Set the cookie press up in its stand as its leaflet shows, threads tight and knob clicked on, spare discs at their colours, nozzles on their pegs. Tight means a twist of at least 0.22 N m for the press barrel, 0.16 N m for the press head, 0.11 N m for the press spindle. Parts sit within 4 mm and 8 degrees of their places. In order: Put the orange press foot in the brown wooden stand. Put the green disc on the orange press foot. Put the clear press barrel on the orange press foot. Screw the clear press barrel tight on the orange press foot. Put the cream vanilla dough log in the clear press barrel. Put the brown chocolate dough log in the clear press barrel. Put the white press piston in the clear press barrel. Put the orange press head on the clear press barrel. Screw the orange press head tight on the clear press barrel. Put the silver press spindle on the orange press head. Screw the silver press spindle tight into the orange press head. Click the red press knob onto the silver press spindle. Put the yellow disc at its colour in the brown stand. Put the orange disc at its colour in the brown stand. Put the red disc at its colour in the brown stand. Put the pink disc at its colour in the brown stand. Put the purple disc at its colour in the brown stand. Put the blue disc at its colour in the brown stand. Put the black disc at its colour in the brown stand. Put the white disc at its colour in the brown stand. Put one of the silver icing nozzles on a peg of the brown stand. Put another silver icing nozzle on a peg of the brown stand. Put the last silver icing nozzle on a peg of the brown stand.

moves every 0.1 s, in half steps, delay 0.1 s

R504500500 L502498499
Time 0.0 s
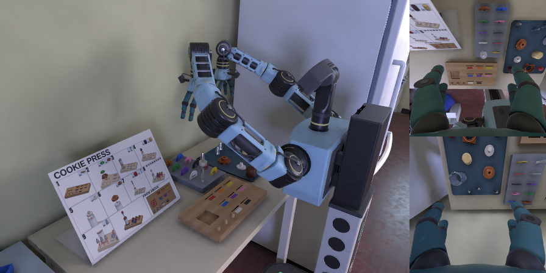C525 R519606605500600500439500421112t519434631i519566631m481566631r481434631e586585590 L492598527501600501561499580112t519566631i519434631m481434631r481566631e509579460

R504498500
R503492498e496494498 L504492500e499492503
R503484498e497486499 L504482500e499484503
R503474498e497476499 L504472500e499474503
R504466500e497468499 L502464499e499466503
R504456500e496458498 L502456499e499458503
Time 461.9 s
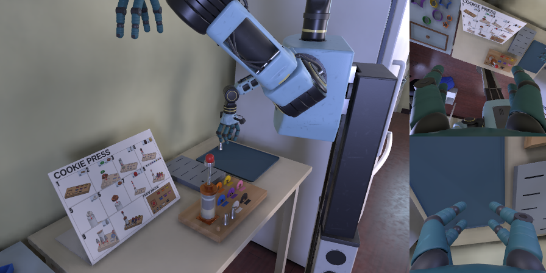C525 R528653587500600499428500430038t519473631i519527631m481528631r481472631e593557584 L458517444500600501531499595112t519566631i519434631m481434631r481566631e496498387

R486530613
R490532596
R495532571502498499500
R499532548
R500522523
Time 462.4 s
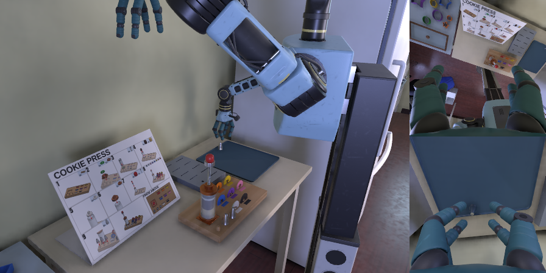C525 R524660611500600499431499428038t519473631i519527631m481528631r481472631e584568581 L458517445500600501531499595112t519566631i519434631m481434631r481566631e496498387

R501512509
hold
R501498497503500501500
R502498496
hold
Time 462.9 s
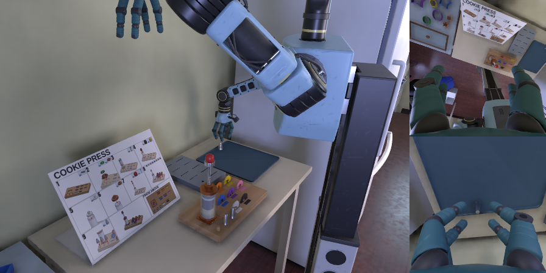C525 R524663615500600500431500427038t519473631i519527631m481528631r481472631e581571580 L458517444500600501531499595112t519566631i519434631m481434631r481566631e496498387

hold
R501498497
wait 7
R501496494
hold
R501496494
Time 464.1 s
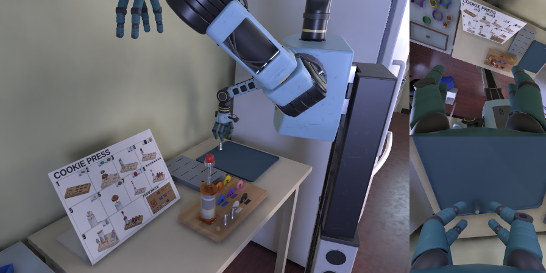C525 R524663614500600500431500427038t519473631i519527631m481528631r481472631e582571580 L458517444501600501531499595112t519566631i519434631m481434631r481566631e496498387

hold
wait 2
R501516494t500502499i500497499m500497499r500503499e489506497
R503534493t500506498i500491498m500492498r500508498
R505546492t500502499i500496499m500497499r500503499
R506548494t500505499i500492498m500492498r500508498
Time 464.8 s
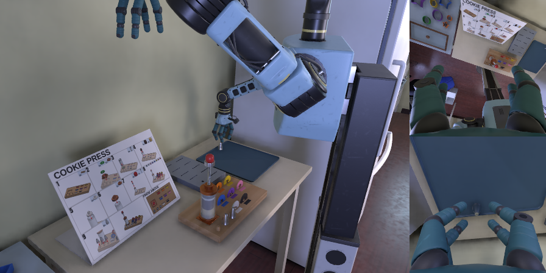C525 R524665614500600500431500427034t519475631i519525631m481526631r481474630e581571580 L458517444500600501531499595112t519566631i519434631m481434631r481566631e496498387

R505544497t500498501i500502501m500501501r500499501
R503540498m500502501
R503534498
R504530495r500498501
R502520496
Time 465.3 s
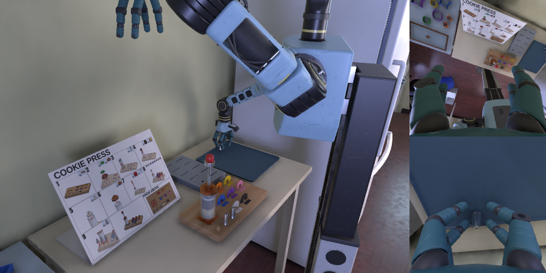C525 R525675614500600500431500427032t519475631i519523631m481524631r481477631e576577576 L458517444500600501531499595112t519566631i519434631m481434631r481566631e496498387

Ri500501500
R502502499
hold
hold
hold
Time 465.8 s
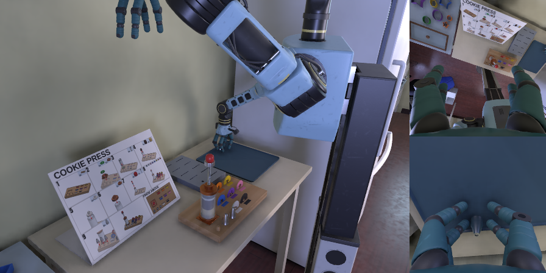C525 R525678614500600500431500427033t519475631i519524631m481524631r481476631e574579575 L458517444501600501531499595112t519566631i519434631m481434631r481566631e496498387

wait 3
Rt500511500i500489500m500489500r500511500
Rt500503499i500495499m500496499r500505499
Rt500503500i500496500m500497500r500504500
Rt500505500i500495500m500496500r500505500
Rt500504500i500496500m500501500r500500501
Rt500504500i500495500m500501500r500499500
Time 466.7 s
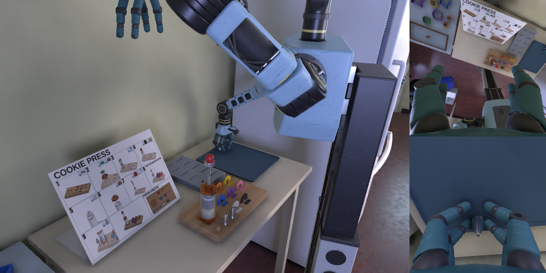C525 R525678614500600500431500427019t519482631i519517631m481519631r481482631e574579575 L458517444501600501531499595112t519566631i519434631m481434631r481566631e496498387

Ri500497499m500497499r500504498
Rt500505498i500491497m500489497r500512496
Rt499509496i500486494m500483494r500518493
Rt500509496i500487494m500483494r500518493
Rm500483494
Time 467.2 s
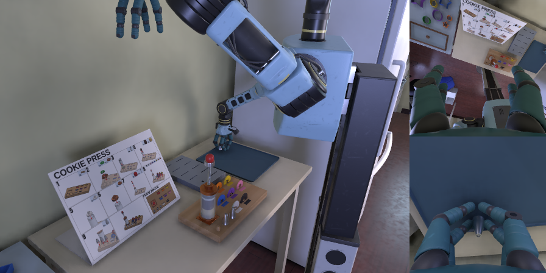C525 R525678614500600500431500427000t519490628i519506628m481518631r481484631e574579575 L458517444501600501531499595112t519566631i519434631m481434631r481566631e496498387

Rt500502499i500496498r500516494
hold
hold
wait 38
R501476490
R502456477
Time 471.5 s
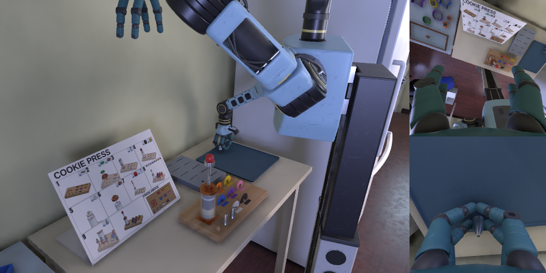C525 R525678614500600500431500427000t519491628i519504627m481517631r481484631e574579575 L458517444501600501531499595112t519566631i519434631m481434631r481566631e496498387

R504442453
R506440427
R511442401
R514444383
R518450371
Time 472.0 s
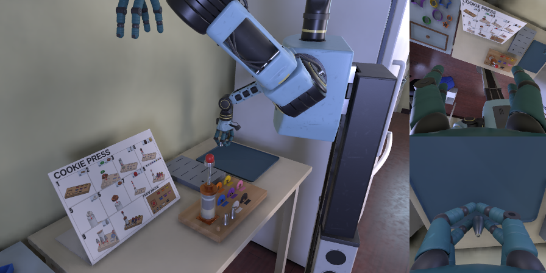C525 R526668603500600501431501427000t519491628i519504627m481517631r481484631e586570580 L458517445501600501531499595112t519566631i519434631m481434631r481566631e496498387

R519456365
R519460365
R519460365
R518460363
R519460361497502499500
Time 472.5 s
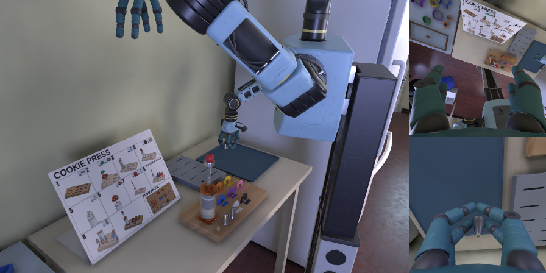C525 R529658575500600501431501427000t519491628i519504627m481517631r481484631e593560583 L458517444501600501531499595112t519566631i519434631m481434631r481566631e496498387

R517466362497506499500
R517470365497510499500
R514472368497514499500
R511470368500514500500
R511472368500516500500e473570472
